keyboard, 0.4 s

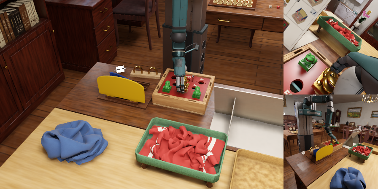R 162 876 1174, 15 99 0, -25 3 -97, 70, tips 15 5 124, 21 89 125, 5 89 125. Base. Camera 972, -3 62 78, 100 5 0

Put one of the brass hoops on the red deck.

> a1 r8 w1 x1
